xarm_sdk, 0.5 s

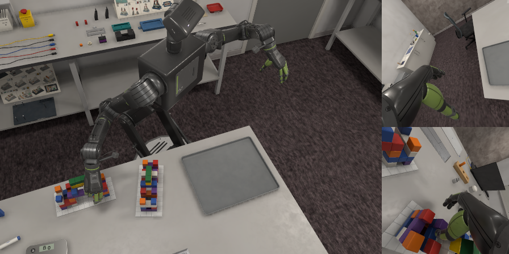R 42 -575 101, -21 -18 -96, 84 -54 -8, 65, tips 14 7 124, 24 86 126, 6 87 125, -10 40 66, -21 39 59. L 366 344 367, 0 0 -100, -100 0 0, 96, tips 15 12 123, 21 -106 124, 4 -106 125, -13 -107 122, -28 -104 102. Base. Camera 700 -839 1469, -33 49 -81, 79 61 6
right.set_servo_cartesian([41.8, -574.9, 101.4, -175.3, 15.1, 58.7])
right.set_gripper_position(572)
right.move_thumb(14.5, 6.9, 124.3)
right.move_index(23.8, 86.2, 125.6)
right.move_middle(6.2, 86.6, 125.2)
right.move_ring(-9.5, 39.9, 65.5)
right.move_little(-21.5, 39.4, 59.3)
left.set_servo_cartesian([366.4, 344.3, 367.0, 180.0, -0.1, -90.0])
left.set_gripper_position(850)
left.move_thumb(15.0, 12.0, 123.1)
left.move_index(21.1, -105.6, 124.2)
left.move_middle(4.0, -106.2, 125.3)
left.move_ring(-12.6, -106.9, 121.5)
left.move_little(-28.2, -104.4, 102.2)
base.move(0.0, 0.0, 0.0)

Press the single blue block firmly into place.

right.set_servo_cartesian([43.4, -568.2, 127.0, -175.3, 15.1, 58.7])
right.set_gripper_position(568)
right.move_thumb(15.4, 7.0, 124.3)
right.move_index(23.8, 86.4, 125.6)
right.move_middle(6.1, 86.8, 125.2)
right.move_ring(-9.5, 39.8, 65.3)
right.move_little(-21.1, 39.2, 59.3)
left.set_servo_cartesian([366.4, 344.3, 366.9, 180.0, -0.1, -90.0])
base.move(0.0, 0.1, 0.0)
